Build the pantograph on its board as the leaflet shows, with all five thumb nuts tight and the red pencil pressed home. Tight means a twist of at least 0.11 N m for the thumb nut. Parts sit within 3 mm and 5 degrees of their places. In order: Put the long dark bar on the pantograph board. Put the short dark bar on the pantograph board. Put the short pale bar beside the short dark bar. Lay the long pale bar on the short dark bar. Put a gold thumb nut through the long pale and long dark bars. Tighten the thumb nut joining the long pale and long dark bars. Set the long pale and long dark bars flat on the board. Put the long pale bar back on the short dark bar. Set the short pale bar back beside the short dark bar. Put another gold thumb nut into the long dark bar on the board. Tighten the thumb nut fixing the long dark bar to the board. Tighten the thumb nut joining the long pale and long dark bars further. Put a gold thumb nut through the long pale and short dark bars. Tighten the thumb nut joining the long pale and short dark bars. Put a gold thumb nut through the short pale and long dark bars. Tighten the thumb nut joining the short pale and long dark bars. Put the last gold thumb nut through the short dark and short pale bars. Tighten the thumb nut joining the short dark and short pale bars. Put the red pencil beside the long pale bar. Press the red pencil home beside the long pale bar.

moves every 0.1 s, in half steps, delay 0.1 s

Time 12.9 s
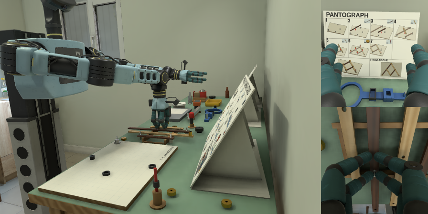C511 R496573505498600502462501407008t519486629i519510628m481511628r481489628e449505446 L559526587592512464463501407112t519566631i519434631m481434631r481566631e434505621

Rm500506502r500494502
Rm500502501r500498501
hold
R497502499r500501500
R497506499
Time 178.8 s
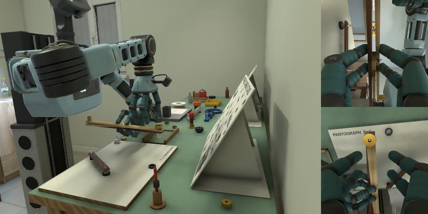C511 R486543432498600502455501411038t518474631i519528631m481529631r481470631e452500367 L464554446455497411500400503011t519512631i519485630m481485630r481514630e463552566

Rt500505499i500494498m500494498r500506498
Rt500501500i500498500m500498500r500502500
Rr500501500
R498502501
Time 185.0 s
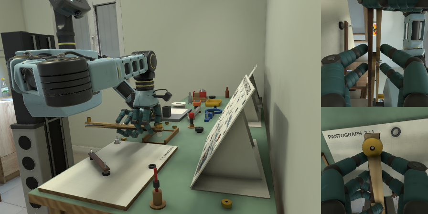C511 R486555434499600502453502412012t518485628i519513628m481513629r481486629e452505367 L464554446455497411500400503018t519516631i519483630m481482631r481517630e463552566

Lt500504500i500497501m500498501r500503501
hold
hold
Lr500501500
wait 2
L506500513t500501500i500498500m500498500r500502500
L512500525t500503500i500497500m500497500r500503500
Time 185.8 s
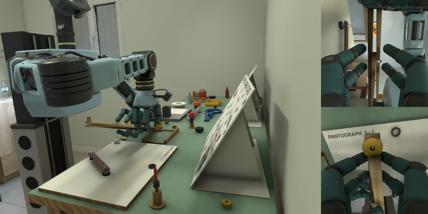C511 R486555434499600502453502412012t518485628i519513628m481513629r481486629e452505367 L464554446455497411500400503026t519521631i519479631m481479632r481521631e463552566

L518500536
L519496540502500499500t500504500i500496500m500496500r500504500
L522496543513498502500
L527492546526494502500t500504500i500496500m500496500r500504500
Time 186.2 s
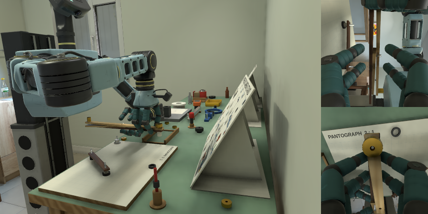C511 R486555434499600502453502412012t518485628i519513628m481513629r481486629e452505367 L467554451455498411500400503033t519524631i519476631m481476632r481524631e462551570

L532492546535492503500
L532492546537492503500
L521494533527494504500
L510496518
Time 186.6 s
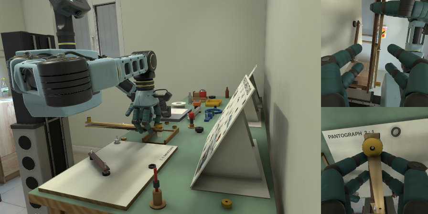C511 R486555434499600502453502412012t518485628i519513628m481513629r481486629e452505367 L472553459459512410502401486040t519528631i519472631m481472632r481527631e464542577

L501498504504500501500
hold
L497500499
hold
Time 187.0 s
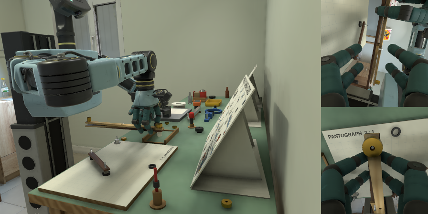C511 R486555434499600502453502412012t518485628i519513628m481513629r481486629e452505367 L474552462460517410503402480040t519528631i519472631m481472632r481528631e465539579

L498500501
hold
hold
L497500499
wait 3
R497502497500506500500 L499502509515498501500t500501500i500499500m500499500r500501500
R496504493502512499500 L498504520530494503500t500502500i500498500m500498500r500502500
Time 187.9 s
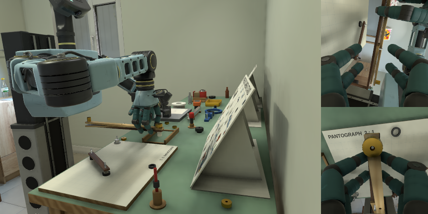C511 R486555434499600502453502412012t518485628i519513628m481513629r481486629e452505367 L474553462460517410503402480040t519528631i519472631m481472632r481528631e465539579

R493506492502516499500 L499506528542490505500
R493506492503516501500 L497506528546490504500t500502500i500497500m500498500r500503500
R493508492501516502500 L499506528546490504500r500502500
R496508493501516502500 L499506528546490504500t500502500i500498500m500498500r500502500
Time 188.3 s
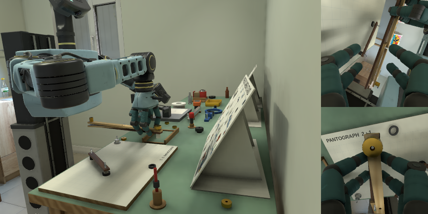C511 R485556433499600504446502416012t518485628i519513628m481513629r481486629e451506366 L473554466463536415508410458045t519531631i519470631m481470632r481530631e467532582

R496508493500516500500 L498506526546490506500r500502500
R496508493502516499500 L498506526546490506500t500502500i500498500m500497500r500502500
R493508492502516499500 L498506526546490506500r500502500
R493508492502516499500 L500504525546492504500t500502500i500498500m500497500r500502500
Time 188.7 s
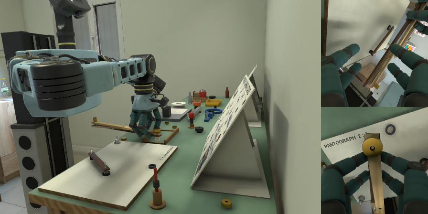C511 R485557432499600504438503422012t518485628i519513628m481513629r481486629e450507365 L473555471466557425514424436048t519533631i519468631m481468632r481532631e470526583

R494508489500516500500e491496492 L500504525546492504500i500498500r500502500
R494508489500516500500 L500504525546490504500t500502500i500498500r500502500
R495506491502516499500 L500506525546490504500i500498500r500502500
R495506491503516501500 L500506525547490504500t500502500i500498500m500498500r500502500
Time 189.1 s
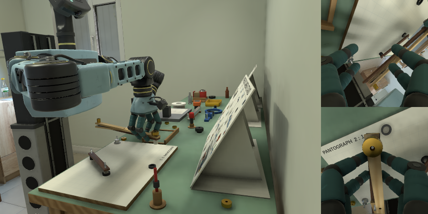C511 R484559430500600504431503428012t518485628i519513628m481513629r481486629e448507363 L474556476468573440520444420052t519534631i519466631m481466632r481534631e474523581

R495508491503516501500 L498506526547490504500i500498500r500502500
R495508491501516502500 L498506526547490504500t500502500i500498500m500497500r500503500e539484464
R493508492500516500500 L498506526546490506500i500498500r500502500
R493508492500516500500t500516493r500530482 L498506526546492506500t500502500i500498500m500498500r500502500
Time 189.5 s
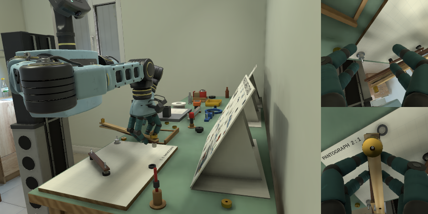C511 R484561429500600505424503435012t518485628i519513628m481513629r481486629e446507362 L473557480468586460527468409056t519536631i519464631m481464632r481536631e480521576

R493506492502516499500 L498506526546492506500i500498500
R495508491502516499500 L497508524544492505500
R495506491502516499500 L499506517532494502500r500501500
R495508491500516500500
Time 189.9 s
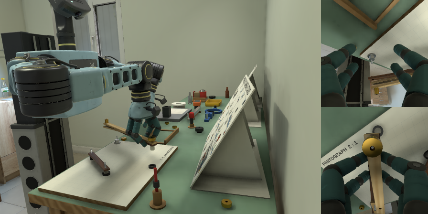C511 R483562428501600506418504442012t518485628i519513628m481513629r481486629e444508361 L473559485466592481533493406060t519538631i519462631m481463632r481537631e485519569

R496510493
R495514497
R498516501
R498518501
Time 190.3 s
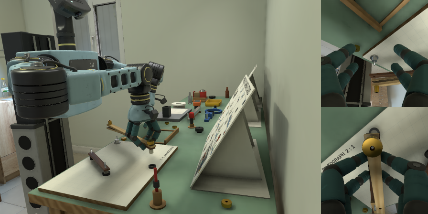C511 R483564427501600506415504447012t518485628i519513628m481513629r481486629e443509360 L473559486466593486534498406060t519538631i519462631m481463632r481538631e487519567

R499518503
R497518503
R499518503
R498518501
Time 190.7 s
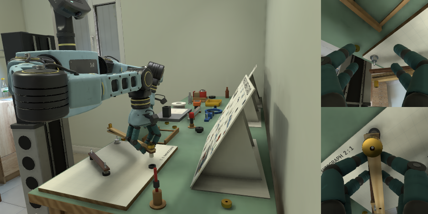C511 R483567427501600506415504447012t518485628i519513628m481513629r481486629e443510360 L473559485466593486533498406060t519538631i519462631m481463632r481538631e487519567

hold
hold
R498500501
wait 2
R499500498
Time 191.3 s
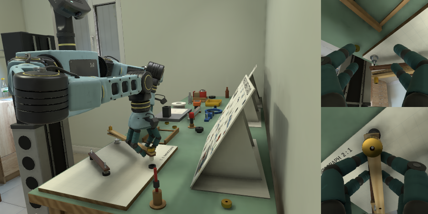C511 R483570427501600506415504447012t518485628i519513628m481513629r481486629e443511360 L473559485466593486533497406060t519538631i519462631m481463632r481538631e487519567

R499502498502500499500
R499504496
R499506498
R497504499
hold
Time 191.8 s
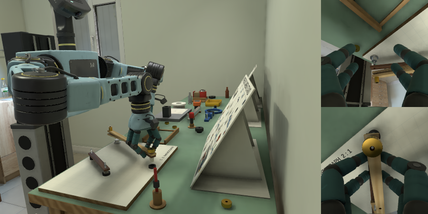C511 R483570426501600506415504447012t518485628i519513628m481513629r481486629e442512360 L473559485466593486533497406060t519538631i519462631m481463632r481538631e487519567

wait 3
R499500503
R499502503
hold
R496504501
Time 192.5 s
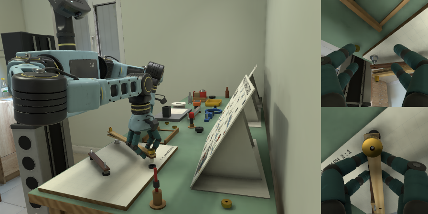C511 R483571427501600506415504447012t518485628i519513628m481513629r481486629e442512360 L473559485466593486533498406060t519538631i519462631m481463632r481538631e487519567

hold
R497504499
hold
R500502500
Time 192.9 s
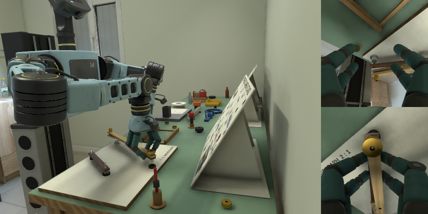C511 R483572427501600507415504447012t518485628i519513628m481513629r481486629e442512360 L473559485466593486533497406060t519538631i519462631m481463632r481538631e487519567

hold
hold
hold
R498500501
R498502501
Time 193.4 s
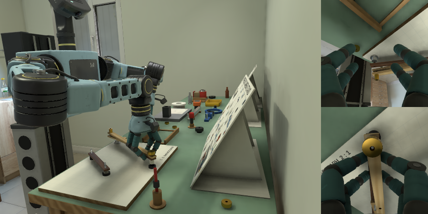C511 R483572427501600507415504447012t518485628i519513628m481513629r481486629e442513360 L473559485466593486533497406060t519538631i519462631m481463632r481538631e487519567

R498504501
R498504501
R498504501
R498504501
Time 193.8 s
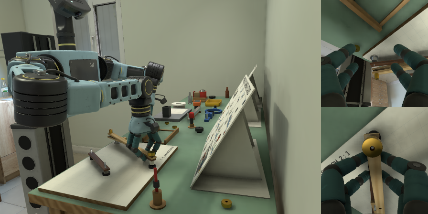C511 R483573427501600507415504447012t518485628i519513628m481513629r481486629e442513360 L473559485466593486533497406060t519538631i519462631m481463632r481538631e487519567

hold
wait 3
R498500501
R498502501
hold
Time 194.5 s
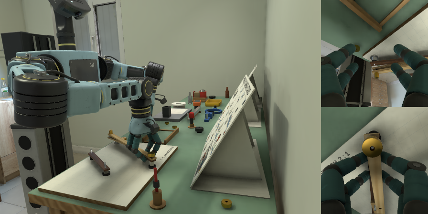C511 R483574427501600506415504447012t518485628i519513628m481513629r481486629e442513360 L473559485466593486533497406060t519538631i519462631m481463632r481538631e487519567

R498502501i500474486r500530481
hold
hold
hold
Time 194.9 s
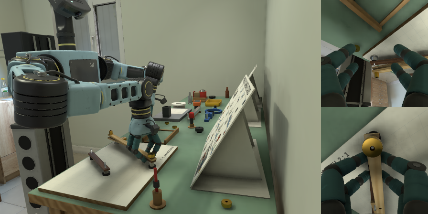C511 R483574427501600506415504447012t518485628i519513628m481513629r481486629e442513360 L473559485466593486533497406060t519538631i519462631m481463632r481538631e487519567

R498500501
hold
R500502500
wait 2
R498500501
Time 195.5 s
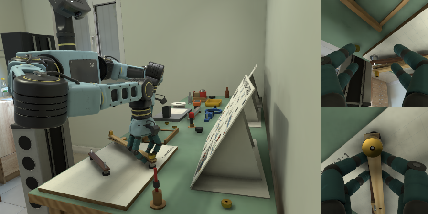C511 R483575427501600506415504447012t518485628i519513628m481513629r481486629e442514360 L473559486466593486533497406060t519538631i519462631m481463632r481538631e487519567

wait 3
R498500501
hold
R498502501
hold
hold
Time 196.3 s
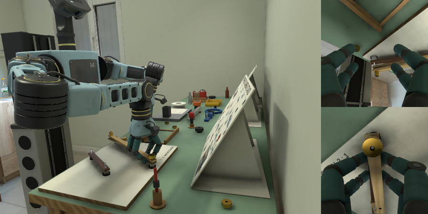C511 R483575427501600506415504447012t518485628i519513628m481513629r481486629e442514360 L473559485466593486533497406060t519538631i519462631m481463632r481538631e487519567

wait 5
Rt500512496i500480490m500477488r500524487
Rt500504499i500493498m500492497r500509497
Rt500499500i500501500m500501500r500499500
Rt500497500i500503500m500503500r500497500
Rt500497500i500503500m500503500r500497500
hold
Ri500503500m500503500r500498500
Rt500497501i500505501m500505501r500496501
Rt500496501i500506501m500505501r500495501
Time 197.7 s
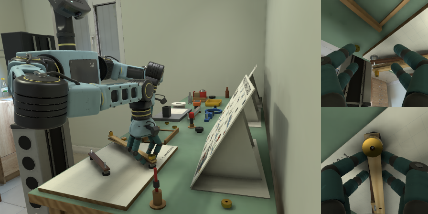C511 R483575427501600507415504447020t518481629i519517629m481518629r481482629e442514360 L473559485466593486533498406060t519538631i519462631m481463632r481538631e487519567

Ri500505502m500505502
Rt500497501r500497501
Ri500502501r500498501
hold
Rm500501500
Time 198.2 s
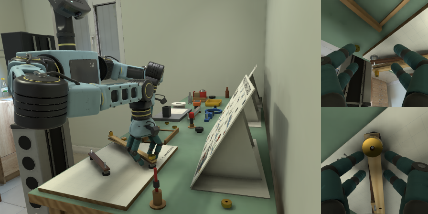C511 R483575427501600507415504447032t518476631i519524631m481524631r481476631e442514360 L473559485466593486533497406060t519538631i519462631m481463632r481538631e487519567

Ri500501500
R497496503
R495492504
R496488506
R496486506
R494486506
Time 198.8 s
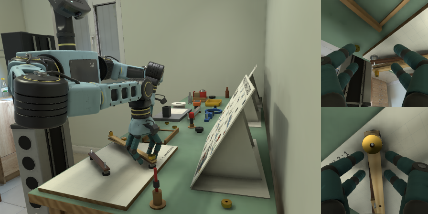C511 R482574427501600507415504447032t518476631i519524631m481524631r481476631e442514360 L473559485466593486533498406060t519538631i519462631m481463632r481538631e487519567

R494486506
R490488509t500502500i500497499m500496499r500503499
R485490513501496502500t500505499i500491498m500490498r500509498
R481494519499494503500t500502499i500497499m500496499r500504499
